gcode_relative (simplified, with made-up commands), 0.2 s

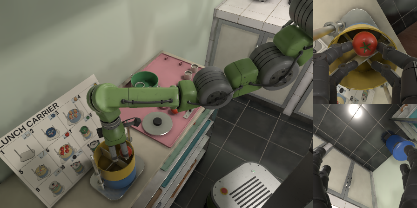R 409 -397 201, 0 0 -100, 42 91 0, 126, tips 18 -74 147, 18 74 147, -18 74 147, -18 -74 147. L 281 684 149, -7 -3 -100, -96 26 6, 36, tips 18 25 147, 18 -27 147, -18 -20 146, -18 20 146. Base. Camera -171 815 859, 59 -37 -72, -53 -85 0

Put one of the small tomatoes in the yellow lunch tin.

T2 G91 G1 X-0.1 Y-0.2 Z-2.3 A-0.3 B-0.3 C0.0 S21.4
